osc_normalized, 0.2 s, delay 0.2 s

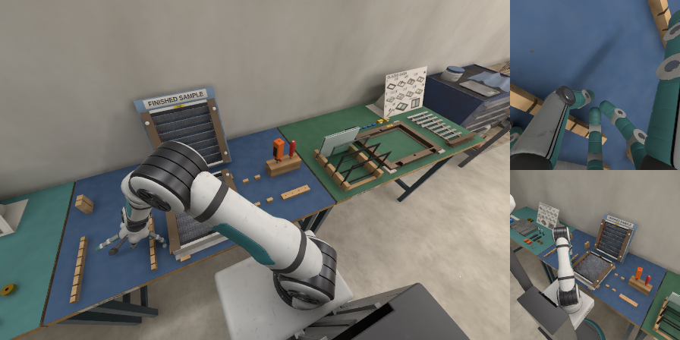R 487 504 55, 21 42 -89, 97 -18 15, 13, tips 0 -14 147, 113 -37 129, 9 12 146, -8 12 146, -113 -36 129. Base. Camera 13 159 845, 59 -26 -76, -40 -92 0

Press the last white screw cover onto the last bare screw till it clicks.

[-0.041, 0.001, -0.001, 0.000, 0.000, 0.000, 0.84, 0.000, 0.000, 0.000, 0.000, 0.000, 0.000, 0.000, 0.000, 0.000, 0.000, 0.000, 0.000, 0.000, 0.000, 0.000, 0.000, 0.000, 0.000]
